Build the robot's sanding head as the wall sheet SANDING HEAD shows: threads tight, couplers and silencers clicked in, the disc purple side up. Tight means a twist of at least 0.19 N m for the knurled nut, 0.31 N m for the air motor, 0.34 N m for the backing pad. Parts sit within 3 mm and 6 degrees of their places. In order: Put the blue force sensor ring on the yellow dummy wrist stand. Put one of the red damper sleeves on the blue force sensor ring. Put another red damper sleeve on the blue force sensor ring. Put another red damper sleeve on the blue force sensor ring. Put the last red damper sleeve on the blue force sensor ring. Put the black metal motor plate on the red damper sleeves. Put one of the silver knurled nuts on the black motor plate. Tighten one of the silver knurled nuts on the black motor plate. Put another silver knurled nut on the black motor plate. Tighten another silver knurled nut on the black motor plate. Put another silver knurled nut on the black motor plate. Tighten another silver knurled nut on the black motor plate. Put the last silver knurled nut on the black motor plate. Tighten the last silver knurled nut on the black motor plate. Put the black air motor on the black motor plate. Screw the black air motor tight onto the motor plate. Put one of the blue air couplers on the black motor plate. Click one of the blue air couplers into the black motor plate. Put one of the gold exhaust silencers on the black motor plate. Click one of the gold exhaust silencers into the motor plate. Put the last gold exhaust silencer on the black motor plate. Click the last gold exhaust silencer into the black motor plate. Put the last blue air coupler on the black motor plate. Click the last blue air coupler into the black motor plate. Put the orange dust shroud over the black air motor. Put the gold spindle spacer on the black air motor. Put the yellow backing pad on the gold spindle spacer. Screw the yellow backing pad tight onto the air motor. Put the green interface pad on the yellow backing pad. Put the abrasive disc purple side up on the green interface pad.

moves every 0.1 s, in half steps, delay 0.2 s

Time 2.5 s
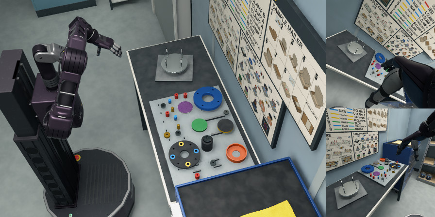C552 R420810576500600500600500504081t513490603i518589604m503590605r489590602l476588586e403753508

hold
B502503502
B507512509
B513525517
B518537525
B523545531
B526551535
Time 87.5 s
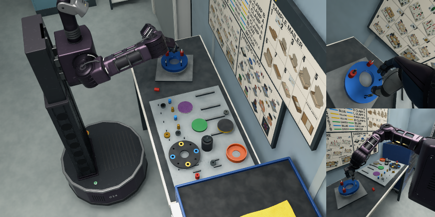C552 R487859621500600502598500522035t512515605i520563605m506563605r491533555l482533550e475785553

R519496419498510500500e497480436
R519498419498510500500
R517500417498510500500
R511502417498510500500
R507502416498510500500e493510417
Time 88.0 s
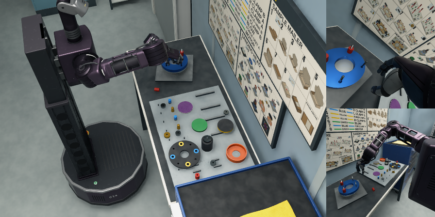C552 R492859602500600501599500515035t512515605i520563605m506563605r491533555l482533550e474781540

R507502414498510502500
R507502414500512500500
R507502416500512500500
R507502416498510500500
R507502416498510500500
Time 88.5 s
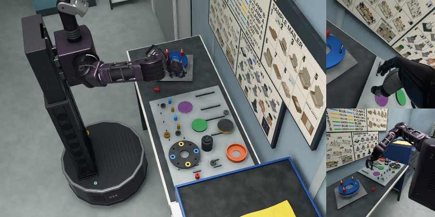C552 R495860578500600501600500504035t512515605i520563605m506563605r491533555l482533550e470783515

R505504418498512500500
R507502418500512500500
R507502418500510500500e453532418
R507502416500510500500e445546415
R507502414498512500500e442548423
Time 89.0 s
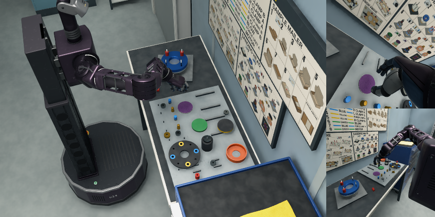C552 R497860556500600501600500495035t512515605i520563605m506563605r491533555l482533550e460788495

R507502414498512500500e439544431
R507502416498512500500e437542439
R509502416500512500500e434542444
R507504416500512500500e434542450
R507502416500510500500e437534459
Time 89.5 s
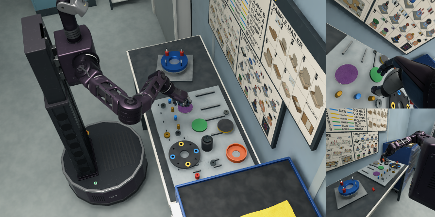C552 R499861534499600500599501485035t512515605i520563605m506563605r491533555l482533550e445800478

R507502416498510500500e439530465
R507500416498512500500e444524471
R509502416500512498500
R509502416500512498500
R507502416498512500500
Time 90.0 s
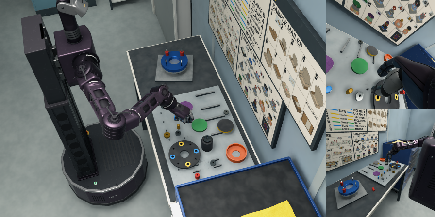C552 R501862512499600500597501475035t512515605i520563605m506563605r491533555l482533550e430807469

R507502416498510500500
R509504416498510500500
R511510419500510500500
R515516421500508500500
R520524425500506500500
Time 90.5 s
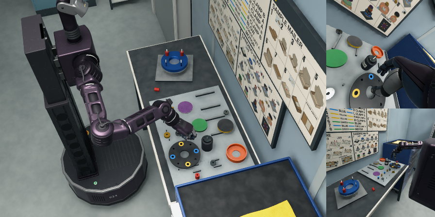C552 R503863490499600500594501467035t512515605i520563605m506563605r491533555l482533550e420810466

R522530428498504500500
R524532430498504498500
R524532430498504498500
R521528438498504500500
R519526445500504500500
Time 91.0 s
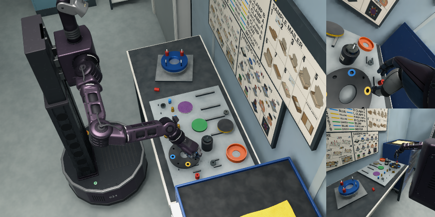C552 R507869473499600501593501463035t512515605i520563605m506563605r491533555l482533550e421810467

R516520455
R513514465498502498500
R508510477
R505506486
R500502494
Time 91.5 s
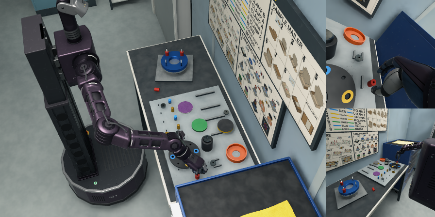C552 R512876458500600500592500460035t512515605i520563605m506563605r491533555l482533550e427809468

hold
hold
hold
hold
hold
R500500504
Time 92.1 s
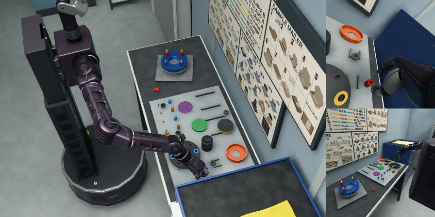C552 R512876457500600500592500460035t512515605i520563605m506563605r491533555l482533550e427809469

hold
hold
R500498504
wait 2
R500502502
R500508502
R500518502
R500524504
R498528504
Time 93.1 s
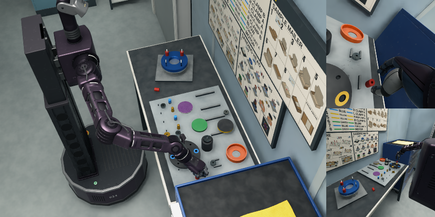C552 R513878457500600500592500460035t512515605i520563605m506563605r491533555l482533550e429809469

R498528504
R498524504
R500518504
R500512502
R498508502
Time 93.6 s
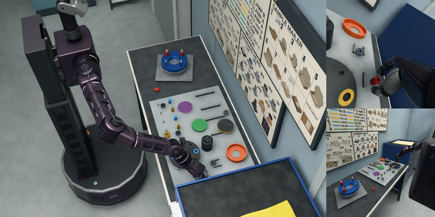C552 R513885458500600500592500460035t512515605i520563605m506563605r491533555l482533550e431809470

hold
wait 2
Rt500506500i500495500m500495500
hold
Rt500506500i500495500m500495500
Rt500506500i500495500m500495500
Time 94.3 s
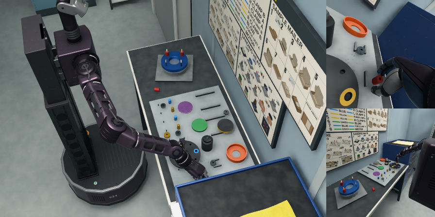C552 R512886458500600500592500460030t512518605i520560605m506560605r491533555l482533550e432809470

Rt500505500i500495500m500495500
Rt500505500i500495500m500495500
Rt500505500i500495500m500495500
Rt500506500i500495500m500495500
Rt500503499i500499500m500499500
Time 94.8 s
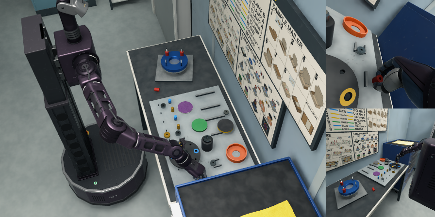C552 R512886458500600500592500460016t513525605i520553605m506554605r491533555l482533550e432809470

Rt501508497i499498498m499498498r500501499l501500499
Rt501509497i499497498m499497498r500500497l501500498
Rt501509497i499495498m500495498
Rr500500498l500500498
Rr500500498l500500498
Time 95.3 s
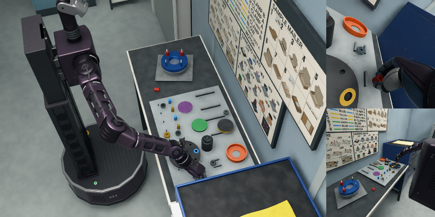C552 R512886458500600500592500460012t513527605i520552605m505552605r492534554l482533549e432809470

R500496502r500500498
R500492502r500500498l500500498
R498488502
R498486502
R498484502r500501498l500501499
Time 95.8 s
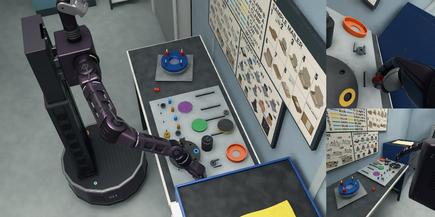C552 R513885458500600500592500460012t513527604i520552605m506551605r492534551l482533546e431809470

R500484502
R500482502
R500478504
R497470508
R495462512
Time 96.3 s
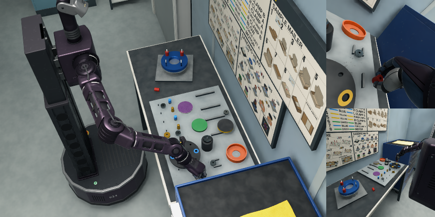C552 R513881458500600500592500460012t513527604i520552605m506551605r492534549l482534544e429809469

R490464525
R487470541500498500500
R484478553
R481482557500496500500
R479484558
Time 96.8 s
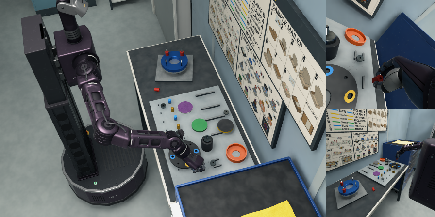C552 R511873464500600500592500461012t513527604i520552605m506551605r492534549l482534544e424809467

R479484560502498502500
R479484560502498502500
R481486559500496500500
R483488559500496500500
R485488561500496500500
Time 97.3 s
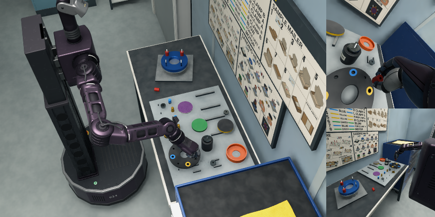C552 R506869478500600500593500463012t513527604i520552605m506551605r492534549l482534544e421809467

R489490563500494502500
R493492564500492502500
R497492564502492500500
R497494564502492500500
R497494564500492500500t500508498i500495499r500501499l500501499
